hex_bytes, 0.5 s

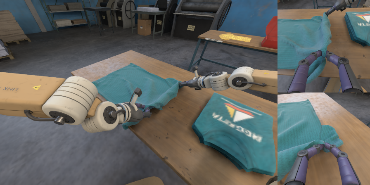R 282 409 541, -30 60 74, 93 0 37, 0, tips 0 -7 146, 0 8 149. L 29 353 286, 51 61 61, 77 0 -64, 0, tips 0 5 147, 0 -9 148. Base. Head -14 42. Camera 496, 0 67 74, 100 0 0

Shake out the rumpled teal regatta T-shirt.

7788257E67E47D980BFFF80080080080080080065F8988DA7E07B6824FFF800800800800800800800800800800800
